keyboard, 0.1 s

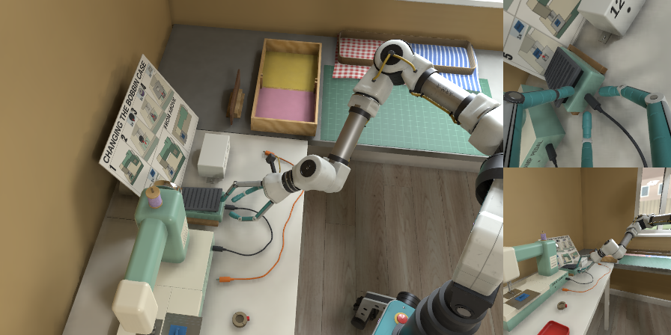R -51 1183 773, -77 64 8, 63 77 -7, 43, tips 0 -29 199, 24 14 199, -23 13 199. Base. Camera 1982, 1 79 61, 100 -1 0

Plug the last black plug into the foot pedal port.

> d3 r3 s1 z9 thumb 0 6 0
